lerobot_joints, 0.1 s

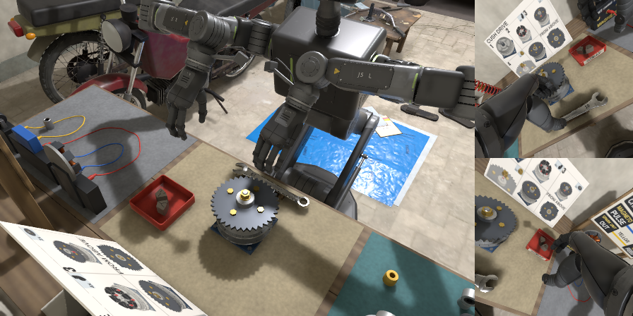R joints 126 40 -86 111 78 -89 71, 521 -123 182, 0 0 -100, 100 -1 0, 59, tips 15 10 124, 24 83 125, 6 84 125, -10 40 66, -21 39 59. L joints 138 35 -102 126 80 -75 93, 450 60 133, 0 -7 -100, -100 5 -1, 68, tips 15 -5 124, 21 -87 126, 4 -88 125, -13 -87 122, -28 -81 110. Torso joints 144. Base. Camera 976 347 713, -57 -42 -70, -59 81 0
{"right_j1.pos": 126.3, "right_j2.pos": 39.8, "right_j3.pos": -86.0, "right_j4.pos": 111.2, "right_j5.pos": 78.3, "right_j6.pos": -89.5, "right_j7.pos": 71.4, "right_grip.pos": 61, "right_thumb_x.pos": 15.5, "right_thumb_y.pos": 10.0, "right_thumb_z.pos": 124.4, "right_index_x.pos": 23.8, "right_index_y.pos": 83.4, "right_index_z.pos": 125.2, "right_middle_x.pos": 6.1, "right_middle_y.pos": 83.5, "right_middle_z.pos": 124.9, "right_ring_x.pos": -9.8, "right_ring_y.pos": 40.0, "right_ring_z.pos": 66.1, "right_little_x.pos": -21.5, "right_little_y.pos": 39.1, "right_little_z.pos": 59.4, "left_j1.pos": 137.8, "left_j2.pos": 34.6, "left_j3.pos": -101.9, "left_j4.pos": 126.2, "left_j5.pos": 80.1, "left_j6.pos": -75.4, "left_j7.pos": 92.8, "left_grip.pos": 71, "left_thumb_x.pos": 14.9, "left_thumb_y.pos": -4.8, "left_thumb_z.pos": 124.2, "left_index_x.pos": 21.2, "left_index_y.pos": -87.4, "left_index_z.pos": 125.5, "left_middle_x.pos": 4.1, "left_middle_y.pos": -87.5, "left_middle_z.pos": 125.3, "left_ring_x.pos": -12.5, "left_ring_y.pos": -86.9, "left_ring_z.pos": 121.5, "left_little_x.pos": -27.6, "left_little_y.pos": -81.5, "left_little_z.pos": 109.7, "t1.pos": 144.5, "forward.pos": 0.0, "left.pos": 0.0, "turn_left.pos": 0.0}

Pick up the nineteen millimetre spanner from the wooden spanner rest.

{"right_j1.pos": 126.2, "right_j2.pos": 39.7, "right_j3.pos": -86.1, "right_j4.pos": 111.1, "right_j5.pos": 78.3, "right_j6.pos": -89.4, "right_j7.pos": 71.4, "right_grip.pos": 61, "right_thumb_x.pos": 15.6, "right_thumb_y.pos": 9.3, "right_thumb_z.pos": 124.3, "right_index_x.pos": 23.8, "right_index_y.pos": 83.6, "right_index_z.pos": 125.2, "right_middle_x.pos": 6.1, "right_middle_y.pos": 83.5, "right_middle_z.pos": 124.9, "right_ring_x.pos": -9.8, "right_ring_y.pos": 40.0, "right_ring_z.pos": 65.7, "right_little_x.pos": -21.4, "right_little_y.pos": 38.8, "right_little_z.pos": 59.5, "left_j1.pos": 134.2, "left_j2.pos": 34.1, "left_j3.pos": -105.2, "left_j4.pos": 130.8, "left_j5.pos": 72.7, "left_j6.pos": -73.3, "left_j7.pos": 99.6, "left_grip.pos": 48, "left_thumb_x.pos": 14.9, "left_thumb_y.pos": -16.8, "left_thumb_z.pos": 124.2, "left_index_x.pos": 21.2, "left_index_y.pos": -75.4, "left_index_z.pos": 125.5, "left_middle_x.pos": 4.1, "left_middle_y.pos": -75.5, "left_middle_z.pos": 125.3, "left_ring_x.pos": -12.5, "left_ring_y.pos": -74.9, "left_ring_z.pos": 121.5, "left_little_x.pos": -27.6, "left_little_y.pos": -78.5, "left_little_z.pos": 108.7, "t1.pos": 144.6, "forward.pos": 0.0, "left.pos": -0.1, "turn_left.pos": 0.0}
